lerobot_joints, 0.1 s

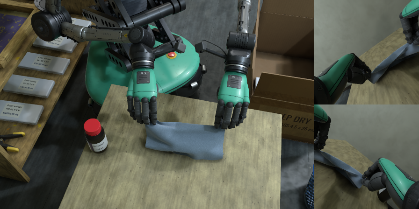R joints 12 22 -25 127 -41 -74 66, 531 -219 596, 40 -19 -90, 76 -47 44, 0, tips 15 35 124, 21 48 125, 4 47 125, -13 47 122, -28 49 109. L joints 52 17 -46 92 31 -38 2, 636 -72 596, 29 -32 -90, -66 62 -43, 0, tips 15 -40 125, 22 -50 126, 4 -50 125, -13 -47 122, -28 -49 109. Torso joints 56. Camera 945 -433 1312, -51 29 -81, 52 86 -2
{"right_j1.pos": 11.6, "right_j2.pos": 22.0, "right_j3.pos": -24.6, "right_j4.pos": 127.4, "right_j5.pos": -41.4, "right_j6.pos": -74.2, "right_j7.pos": 66.0, "right_grip.pos": 0, "right_thumb_x.pos": 15.1, "right_thumb_y.pos": 34.8, "right_thumb_z.pos": 124.1, "right_index_x.pos": 20.9, "right_index_y.pos": 48.5, "right_index_z.pos": 125.0, "right_middle_x.pos": 3.6, "right_middle_y.pos": 46.9, "right_middle_z.pos": 124.9, "right_ring_x.pos": -12.5, "right_ring_y.pos": 47.4, "right_ring_z.pos": 121.8, "right_little_x.pos": -27.8, "right_little_y.pos": 48.7, "right_little_z.pos": 108.9, "left_j1.pos": 52.2, "left_j2.pos": 16.8, "left_j3.pos": -45.7, "left_j4.pos": 92.1, "left_j5.pos": 30.9, "left_j6.pos": -37.6, "left_j7.pos": 2.4, "left_grip.pos": 0, "left_thumb_x.pos": 15.2, "left_thumb_y.pos": -39.8, "left_thumb_z.pos": 124.7, "left_index_x.pos": 21.5, "left_index_y.pos": -50.5, "left_index_z.pos": 125.7, "left_middle_x.pos": 3.9, "left_middle_y.pos": -49.6, "left_middle_z.pos": 124.8, "left_ring_x.pos": -12.6, "left_ring_y.pos": -47.3, "left_ring_z.pos": 121.8, "left_little_x.pos": -27.9, "left_little_y.pos": -49.0, "left_little_z.pos": 109.3, "t1.pos": 55.9}

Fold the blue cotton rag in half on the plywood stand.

{"right_j1.pos": 7.7, "right_j2.pos": 21.0, "right_j3.pos": -28.4, "right_j4.pos": 126.1, "right_j5.pos": -47.9, "right_j6.pos": -73.5, "right_j7.pos": 71.0, "right_grip.pos": 0, "right_thumb_x.pos": 16.1, "right_thumb_y.pos": 43.4, "right_thumb_z.pos": 122.1, "right_index_x.pos": 20.0, "right_index_y.pos": 41.2, "right_index_z.pos": 122.6, "right_middle_x.pos": 4.0, "right_middle_y.pos": 45.6, "right_middle_z.pos": 124.3, "right_ring_x.pos": -12.5, "right_ring_y.pos": 48.1, "right_ring_z.pos": 121.8, "right_little_x.pos": -27.6, "right_little_y.pos": 49.1, "right_little_z.pos": 108.7, "left_j1.pos": 46.7, "left_j2.pos": 21.0, "left_j3.pos": -45.5, "left_j4.pos": 96.4, "left_j5.pos": 30.2, "left_j6.pos": -35.0, "left_j7.pos": 2.4, "left_grip.pos": 1, "left_thumb_x.pos": 16.4, "left_thumb_y.pos": -51.6, "left_thumb_z.pos": 120.6, "left_index_x.pos": 20.4, "left_index_y.pos": -42.8, "left_index_z.pos": 122.8, "left_middle_x.pos": 4.1, "left_middle_y.pos": -48.1, "left_middle_z.pos": 124.5, "left_ring_x.pos": -12.6, "left_ring_y.pos": -47.2, "left_ring_z.pos": 121.8, "left_little_x.pos": -27.9, "left_little_y.pos": -48.9, "left_little_z.pos": 109.3, "t1.pos": 56.1}
